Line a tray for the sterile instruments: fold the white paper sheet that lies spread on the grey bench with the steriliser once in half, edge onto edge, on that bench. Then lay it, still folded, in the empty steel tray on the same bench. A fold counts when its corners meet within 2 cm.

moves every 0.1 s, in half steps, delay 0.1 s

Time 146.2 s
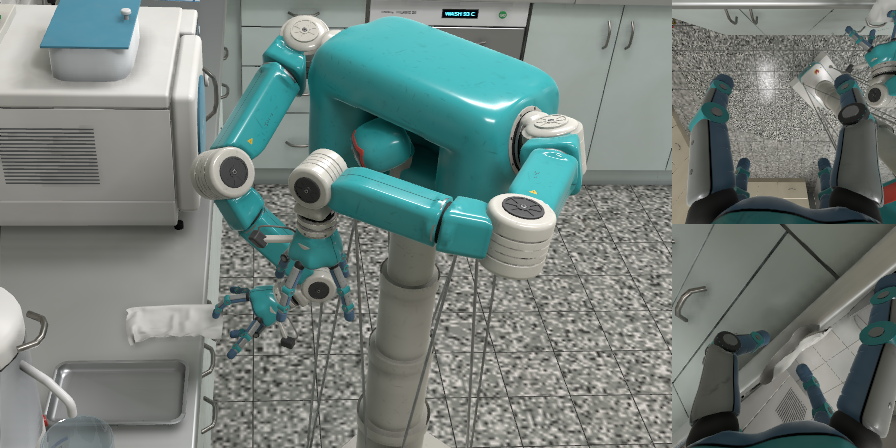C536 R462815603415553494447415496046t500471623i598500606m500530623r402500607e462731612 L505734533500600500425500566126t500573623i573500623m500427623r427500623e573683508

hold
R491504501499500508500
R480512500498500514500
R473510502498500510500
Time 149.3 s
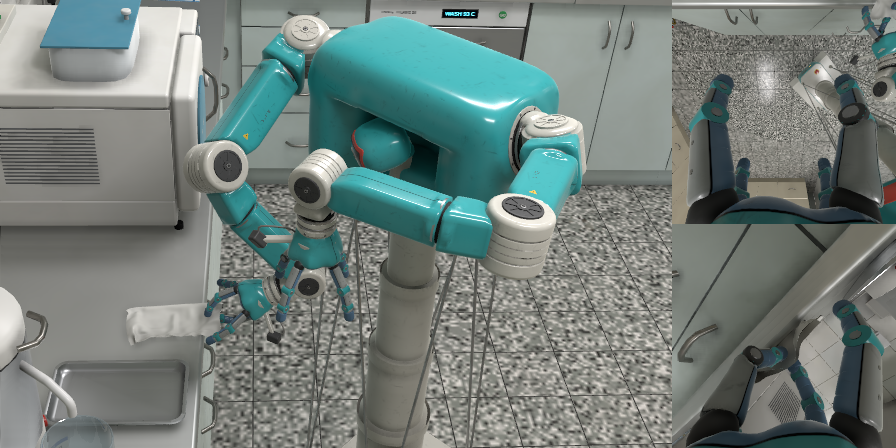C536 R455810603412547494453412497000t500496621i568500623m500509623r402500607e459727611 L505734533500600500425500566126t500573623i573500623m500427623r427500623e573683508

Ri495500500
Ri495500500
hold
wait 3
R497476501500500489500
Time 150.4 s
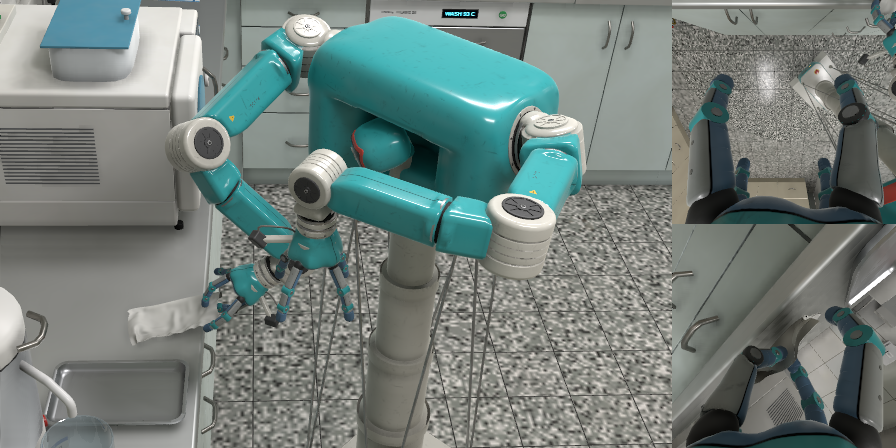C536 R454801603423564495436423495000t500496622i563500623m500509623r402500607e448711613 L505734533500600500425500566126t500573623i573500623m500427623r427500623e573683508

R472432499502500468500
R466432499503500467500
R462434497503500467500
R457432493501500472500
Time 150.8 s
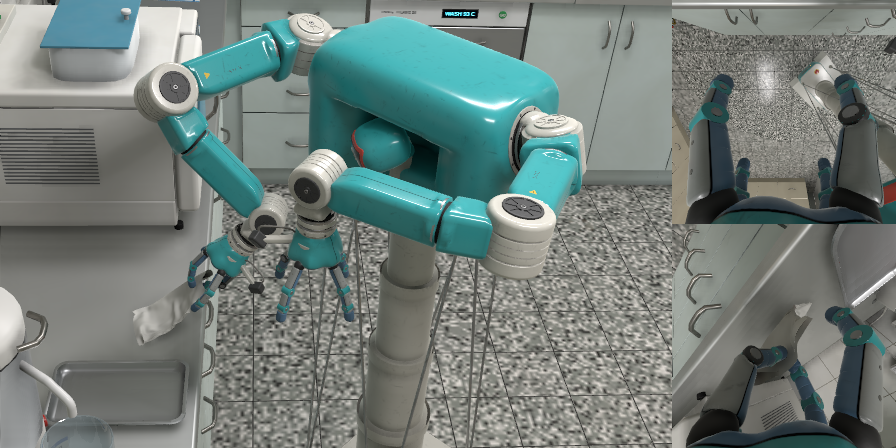C536 R447787602442581496419441494000t500496622i563500623m500509623r402500607e434690625 L505734533500600500425500566126t500573623i573500623m500427623r427500623e573683508

R449432492500500478500
R444432490501500481500
R442434484501500481500
R442442472502500486500
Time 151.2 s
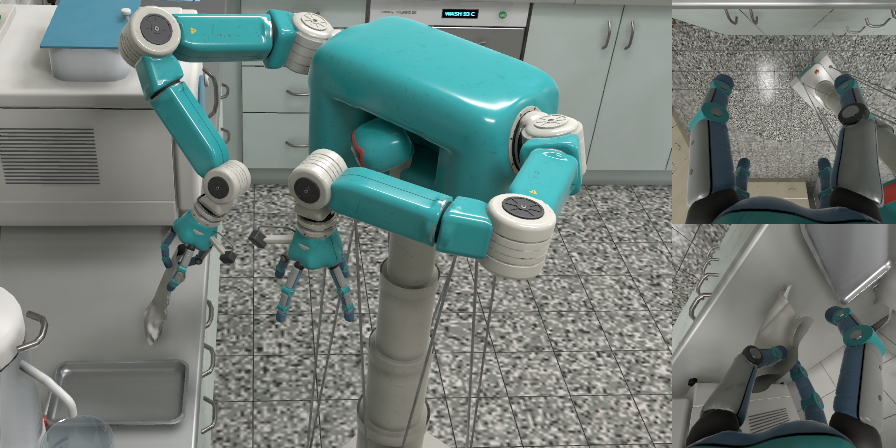C536 R435773600455589497411455494000t500495622i563500623m500508623r402500607e427673641 L505734533500600500425500566126t500573623i573500623m500427623r427500623e573683508

R443450459502500490500
R444458446501500492500
R445464440500500494500
R448468437500500496500
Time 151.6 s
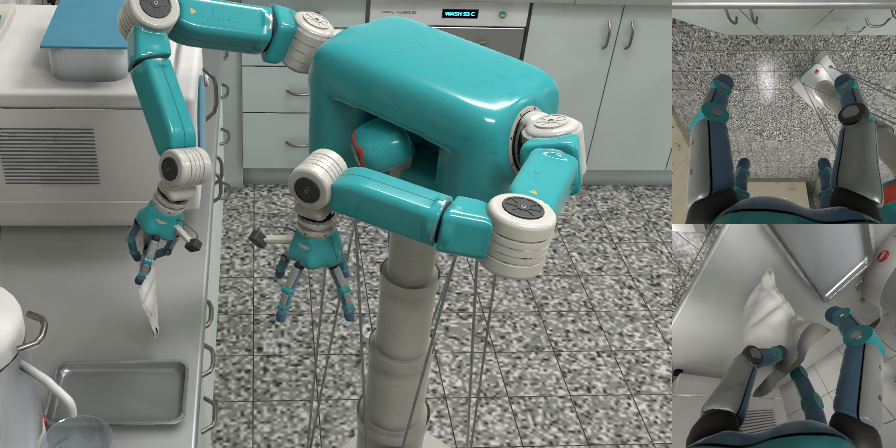C536 R423764588461592497408461493000t500495622i563500623m500508623r402500607e427669644 L505734533500600500425500566126t500573623i573500623m500427623r427500623e573683508

R451472436500500496500
R459482433
R464494431499500502500
R466502430e521526444
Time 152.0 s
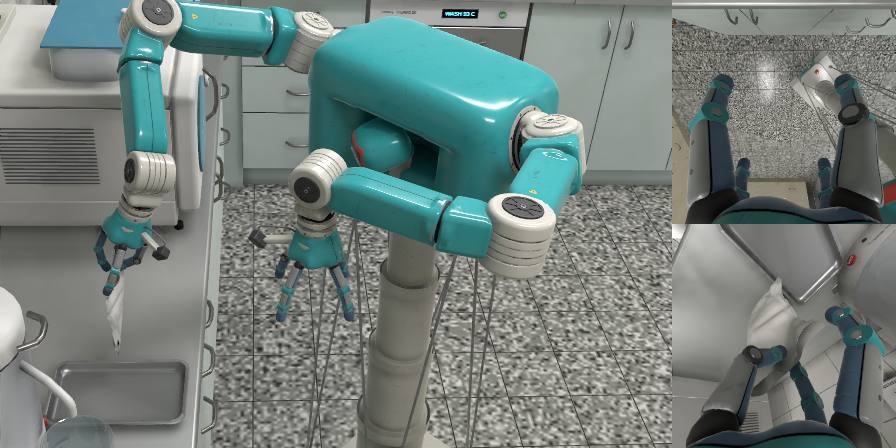C536 R413761574462593498408462494000t500495622i563500623m500508623r402500607e430672636 L505734534500600500425500566126t500573623i573500623m500427623r427500623e573683508

R469502429
R470502427498500504500
R471504429
R473504439498498504500
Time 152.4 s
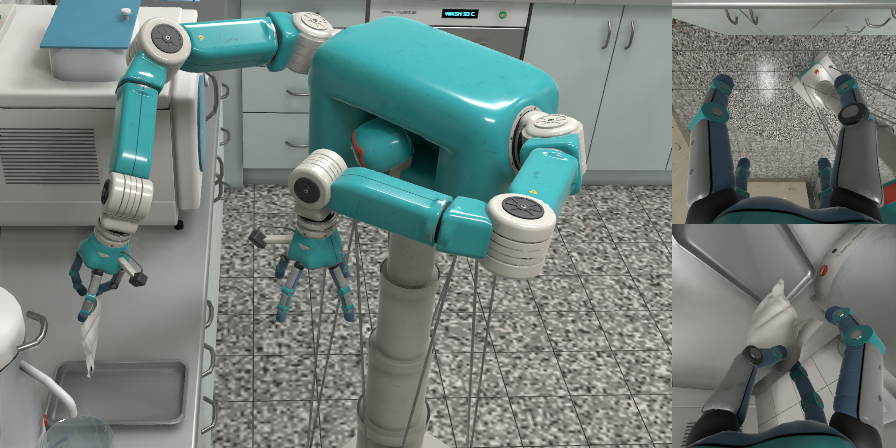C536 R406762558461592498408461494000t500495622i563500623m500508623r402500607e435681624 L505734533500600500425500566126t500573623i573500623m500427623r427500623e573683508

R479502452
R488498476499500502500
R499496493
hold
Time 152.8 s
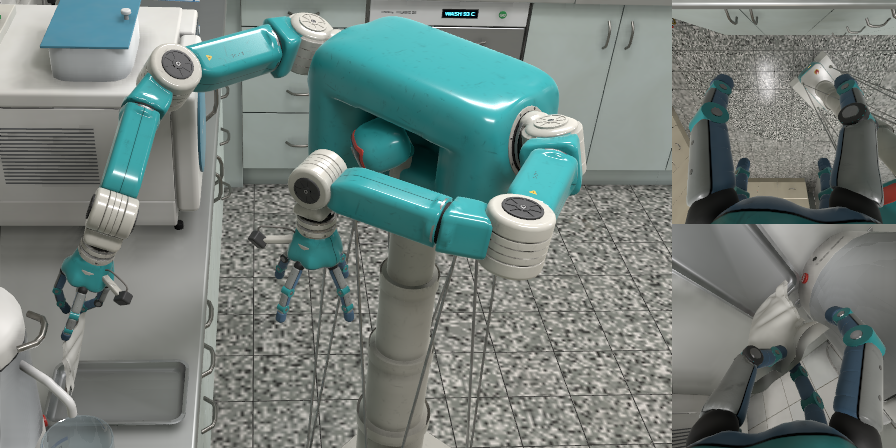C536 R403763551460592497409460493000t500495622i563500623m500508623r402500607e439686618 L505734533500600500425500566126t500573623i573500623m500427623r427500623e573683508

hold
hold
hold
hold
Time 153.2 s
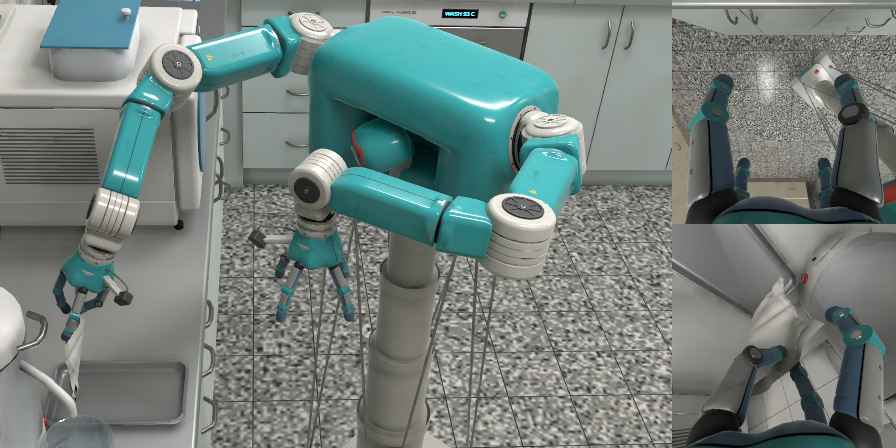C536 R403763551460592497409460493000t500495622i563500623m500508623r402500607e439686618 L505734533500600500425500566126t500573623i573500623m500427623r427500623e573683508

R501496503
hold
hold
R490506502
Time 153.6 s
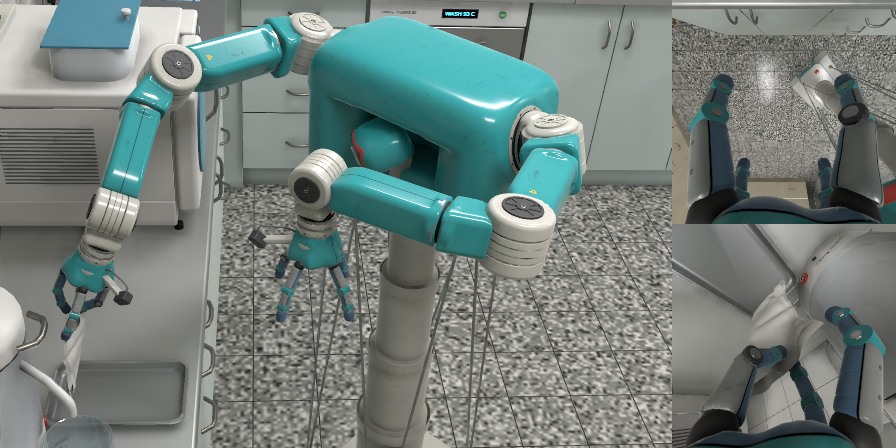C536 R403763551460591497409460493000t500495622i563500623m500508623r402500607e439686618 L505734533500600500425500566126t500573623i573500623m500427623r427500623e573683508

R480516502
R482522501
R493524501
R507524503499500502500
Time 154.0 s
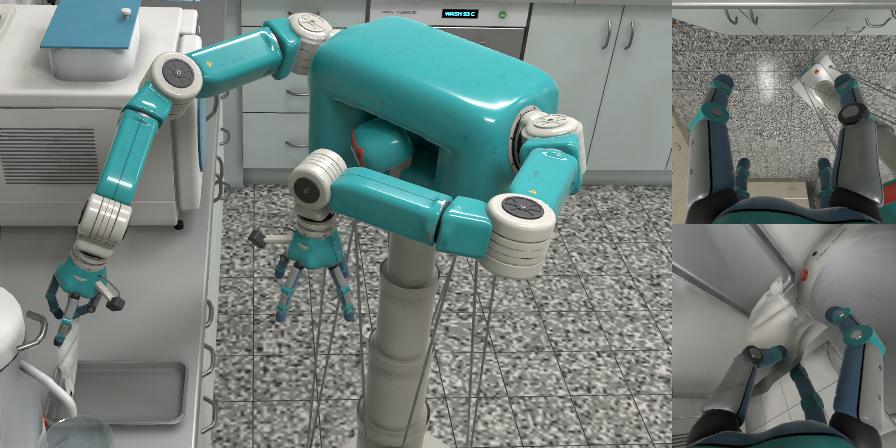C536 R399768551460592497409460493000t500495622i563500623m500508623r402500607e440691617 L505734533500600500425500566126t500573623i573500623m500427623r427500623e573683508

R520522504500500504500
R533518505500500504500
R541514506500500506500
R543514505500500506500
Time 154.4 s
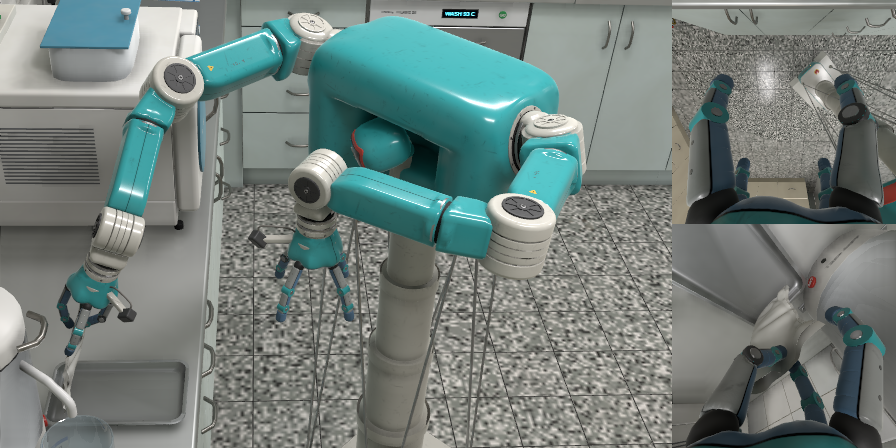C536 R405772552457590497410457493000t500495622i563500623m500508623r402500607e440691617 L505734533500600500425500566126t500573623i573500623m500427623r427500623e573683508

R543518505500500506500
R542522504499500508500
R542524504499500508500
R542526504500500511500
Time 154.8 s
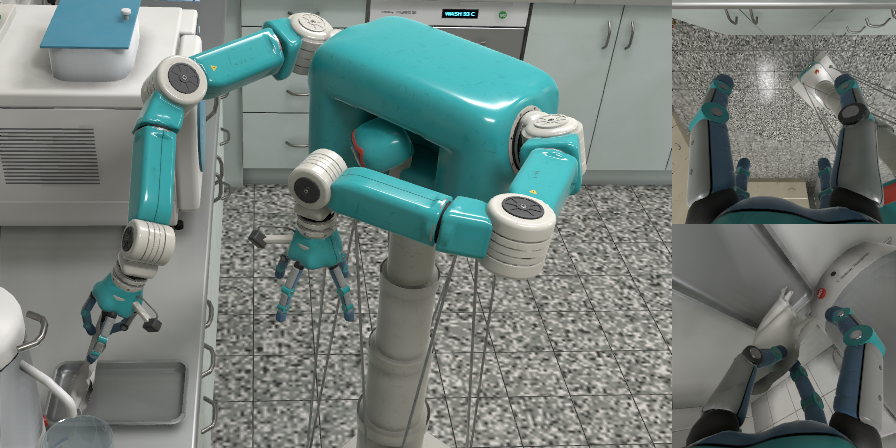C536 R414778552452588496413452494000t500495622i563500623m500508623r402500607e442690615 L505734533500600500425500566126t500573623i573500623m500427623r427500623e573683508

R541526506499500513500
R539528505499500513500
R537530505499500513500
R535534504498500514500
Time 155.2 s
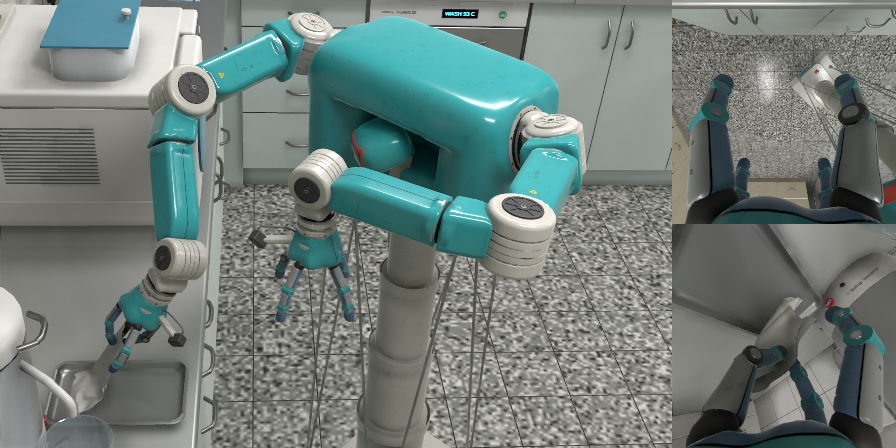C536 R422784553444583496417444494000t500495622i563500623m500508623r402500607e447693611 L505734533500600500425500566126t500573623i573500623m500427623r427500623e573683508

R533536503500500515500
R531536504500500515500
R529534503499500513500
R526532504498502510500
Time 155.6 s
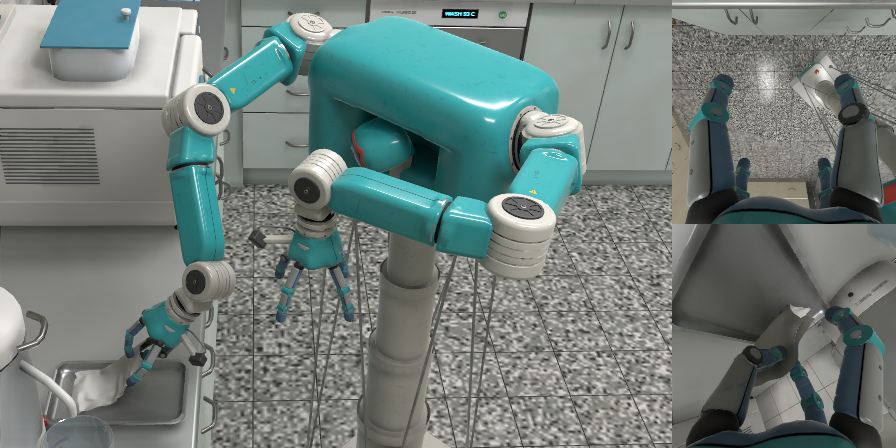C536 R428792553436576495424435494000t500495622i563500623m500508623r402500607e453700606 L505734533500600500425500566126t500573623i573500623m500427623r427500623e573683508

R523528503498500510500
R514514504
R506502502
hold
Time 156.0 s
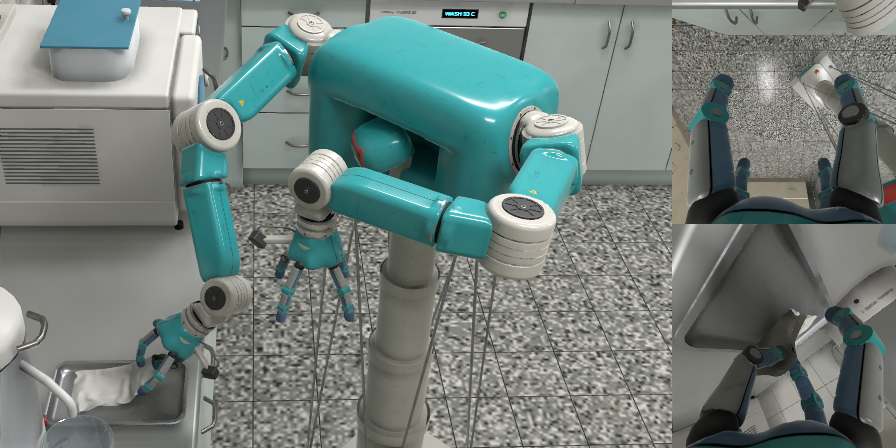C536 R431796554432573495427432495000t500495622i563500623m500508623r402500607e456704605 L505734533500600500425500566126t500573623i573500623m500427623r427500623e573683508

hold
hold
hold
R512508503501500503500
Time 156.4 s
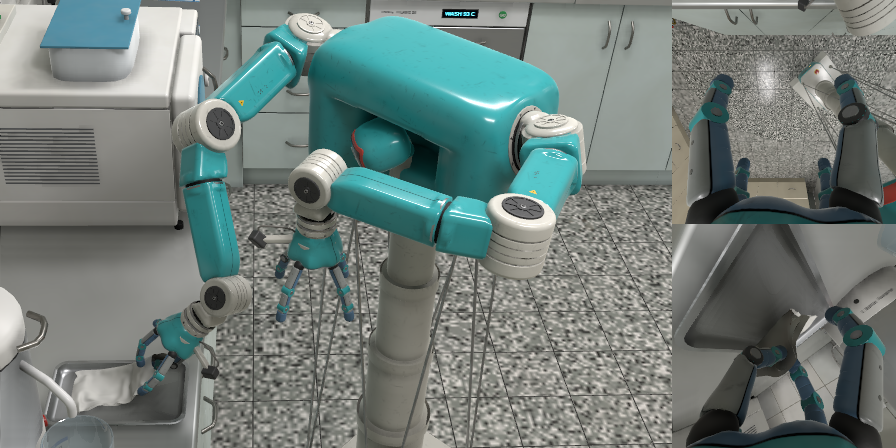C536 R431796554432573495427432495000t500495622i563500623m500508623r402500607e456704605 L505734533500600500425500566126t500573623i573500623m500427623r427500623e573683508

R524518504
R529522503499500502500
R523522503498502504500
R518522503
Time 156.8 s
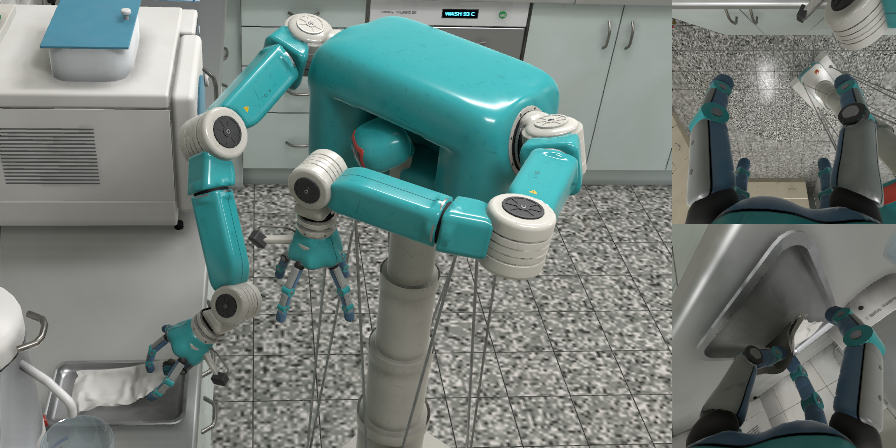C536 R436801554431572495428431495000t500495622i563500623m500508623r402500607e460709604 L505734533500600500425500566126t500573623i573500623m500427623r427500623e573683508

R516520502500500500500
R514520502
R512518503
R507510503
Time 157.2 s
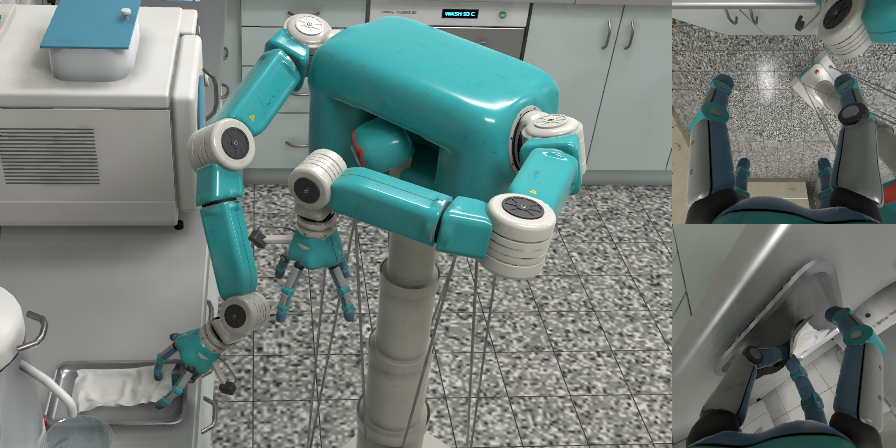C536 R439806554431572495428431495000t500495622i563500623m500508623r402500607e463713603 L505734533500600500425500566126t500573623i573500623m500427623r427500623e573683508

hold
hold
hold
Rm500507500
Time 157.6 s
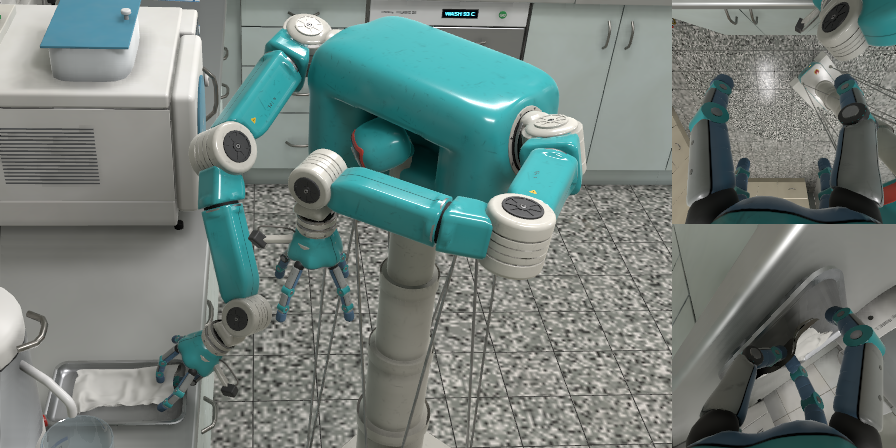C536 R439807554431572495428431495000t500495622i563500623m500508623r402500607e463714603 L505734533500600500425500566126t500573623i573500623m500427623r427500623e573683508

hold
Rm500507500
Rm500507499
Rm500507499
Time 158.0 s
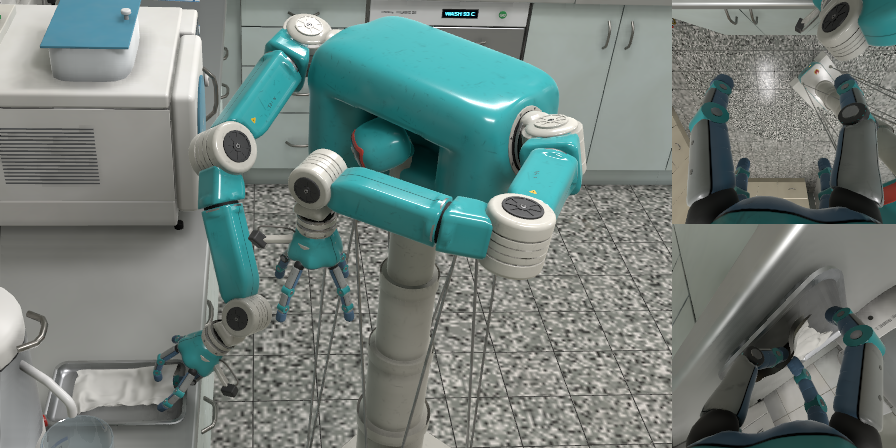C536 R439807554431572495428431495005t500497621i563500623m500515623r402500607e463714603 L505734533500600500425500566126t500573623i573500623m500427623r427500623e573683508

Rm500508500
Rm500510501
Rm500511501
Rm500509501
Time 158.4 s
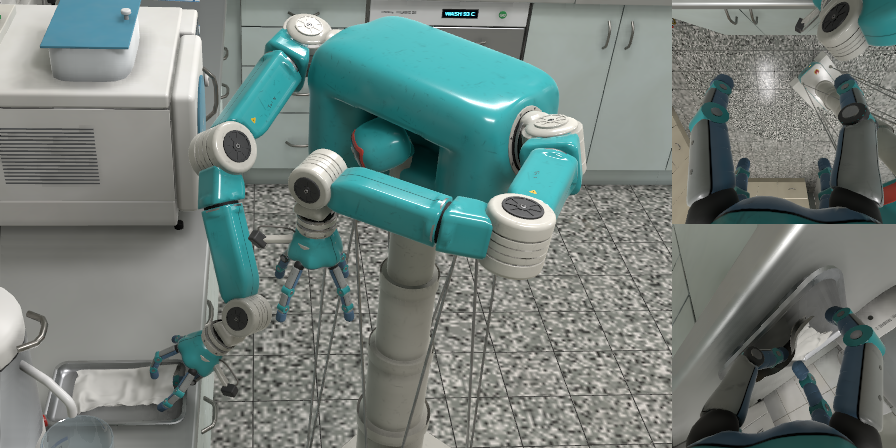C536 R439807554431572495428431495015t500497621i563500623m500526623r402500607e463714603 L505734533500600500425500566126t500573623i573500623m500427623r427500623e573683508

hold
hold
R514496504
R526494504
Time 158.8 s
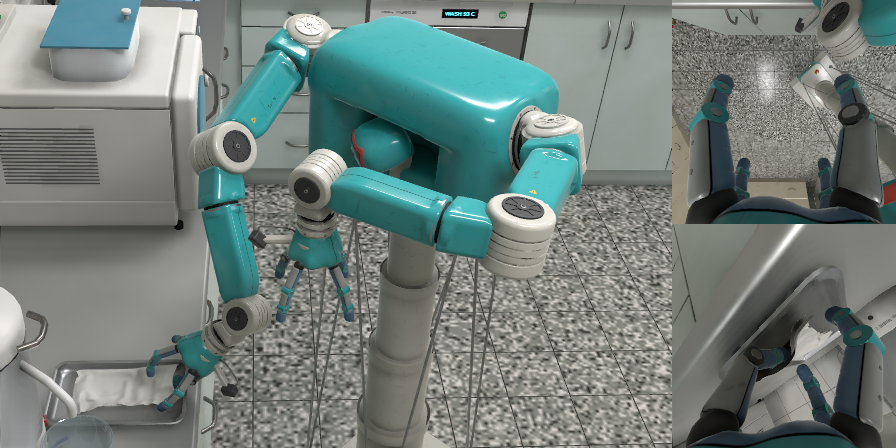C536 R440807555431572495428431495020t500497621i563500623m500531623r402500607e464713603 L505734533500600500425500566126t500573623i573500623m500427623r427500623e573683508

R533490503
R535488504
R536482506
R535472510501500498500
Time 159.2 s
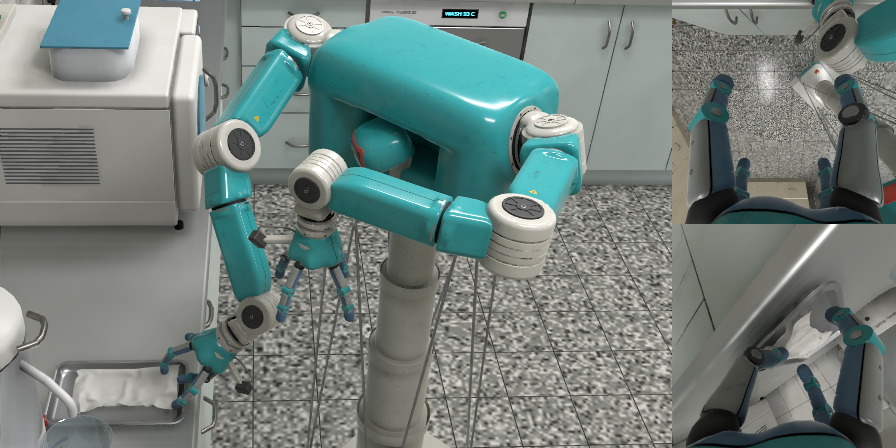C536 R448805555431572495428431495020t500497621i563500623m500531623r402500607e465711602 L505734533500600500425500566126t500573623i573500623m500427623r427500623e573683508

R534454518500500494500
R532440528500500489500
R524432540501500487500
R520432552502500486500
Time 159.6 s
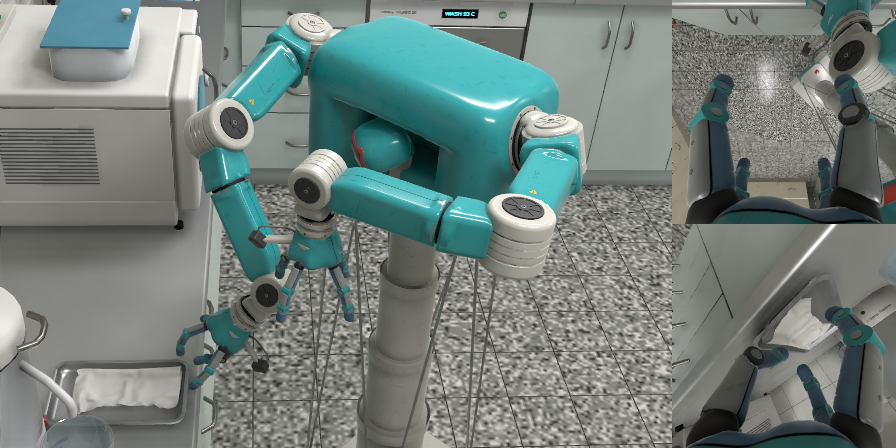C536 R454793561436577495423436495020t500497621i563500623m500531623r402500607e460698602 L505734533500600500425500566126t500573623i573500623m500427623r427500623e573683508

R514434560502500486500
R512434564502500484500
R509444556502500486500
R506460542502500490500
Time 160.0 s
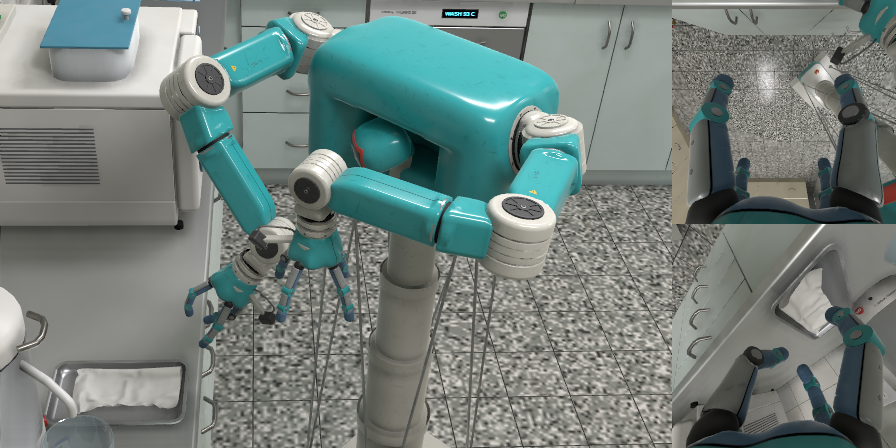C536 R457780573445584495417445494020t500497621i563500623m500531623r402500607e450682609 L505734534500600500425500566126t500573623i573500623m500427623r427500623e573683508

R503480523
hold
R502496501
hold
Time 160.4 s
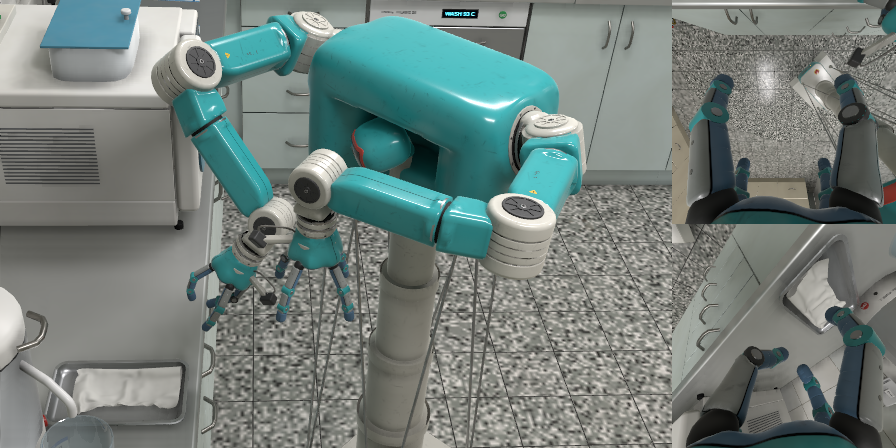C536 R457778576447585496416447494020t500497621i563500623m500531623r402500607e448680611 L505734533500600500425500566126t500573623i573500623m500427623r427500623e573683508

Rt500491503m500510500
Rt500491499m500516501
Rt500487501m500516501
Rt500475506m500515500
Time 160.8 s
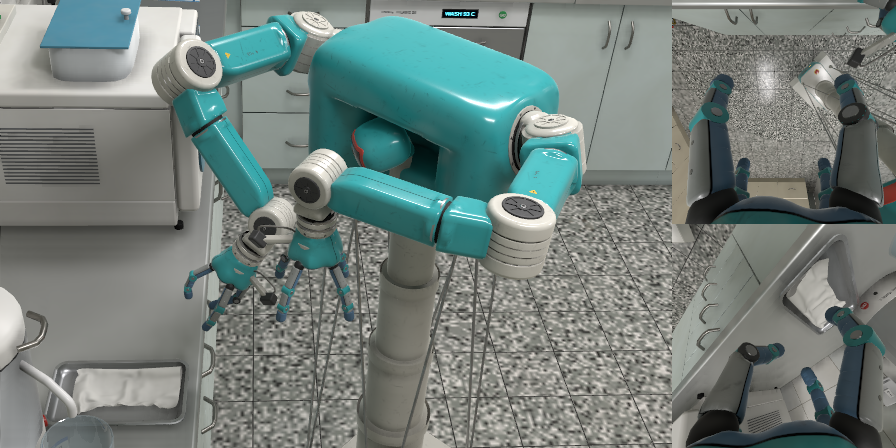C536 R457778576447585496416447494042t500488621i563500623m500544624r402500607e448680611 L505734533500600500425500566126t500573623i573500623m500427623r427500623e573683508

Rt500475506m500512500
R501498503t500474504m500509500
Rt500474500m500507500
Rt500475498m500506500
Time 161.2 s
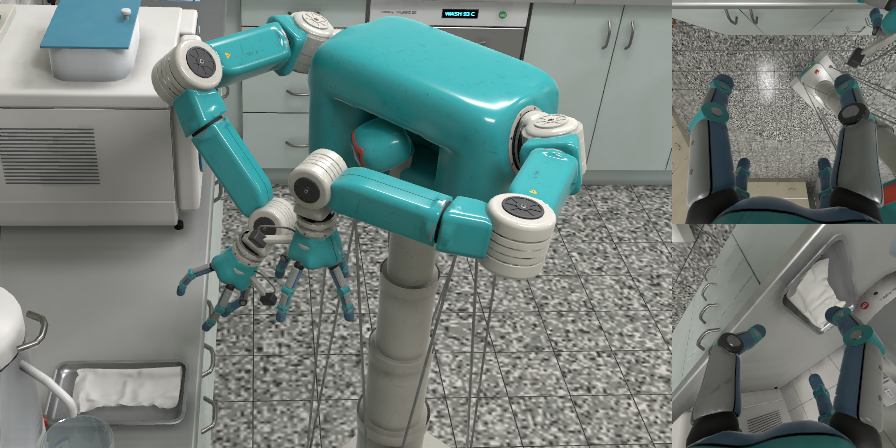C536 R457778576447585496416447494086t500456628i563500623m500556624r402500607e448680611 L505734533500600500425500566126t500573623i573500623m500427623r427500623e573683508

Rt500480497m500505500
Rt500486498m500505500
Rt500491499m500505500
Rt500493499m500505500
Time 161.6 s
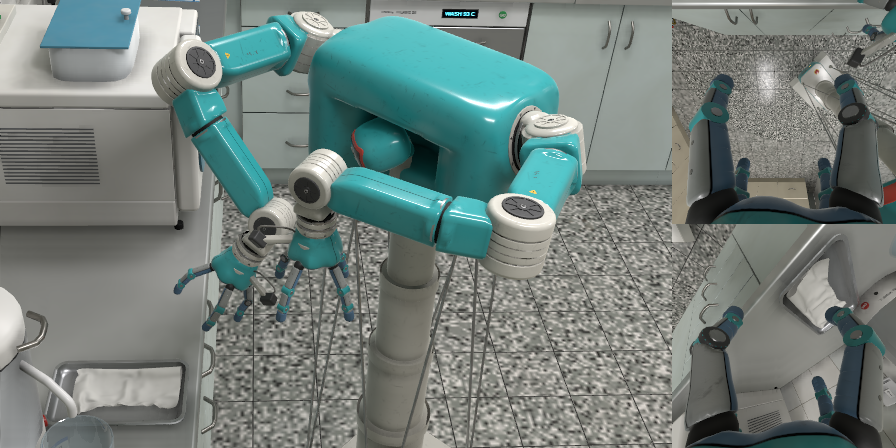C536 R457778576447585496416447494115t500434625i563500623m500562625r402500607e448680611 L505734533500600500425500566126t500573623i573500623m500427623r427500623e573683508

Rt500493498m500505500
Rm500505499
Rm500505499
Rm500505499
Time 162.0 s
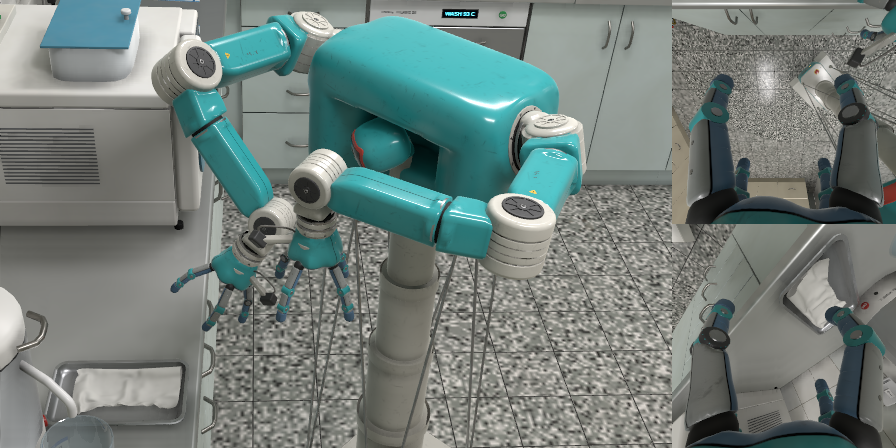C536 R457778576447585496416447494126t500428623i563500623m500568624r402500607e448680611 L505734533500600500425500566126t500573623i573500623m500427623r427500623e573683508

Rm500504499
hold
Rm500501500
Rm500501500
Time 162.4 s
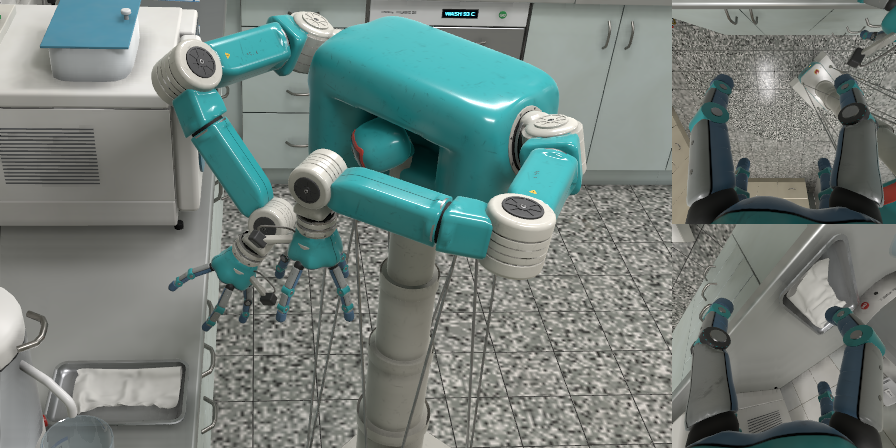C536 R457778576447585496416447494126t500427623i563500623m500572623r402500607e448680611 L505734533500600500425500566126t500573623i573500623m500427623r427500623e573683508

hold
hold
hold
hold
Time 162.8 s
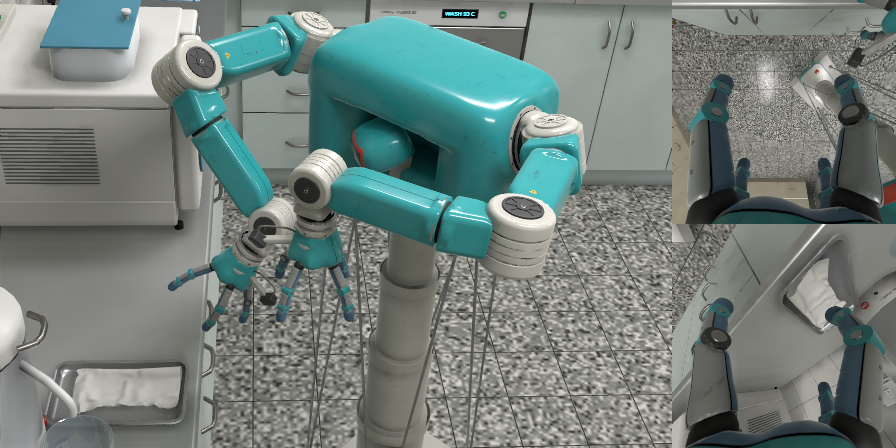C536 R457778576447585496416447494126t500427623i563500623m500573623r402500607e448680611 L505734533500600500425500566126t500573623i573500623m500427623r427500623e573683508

done
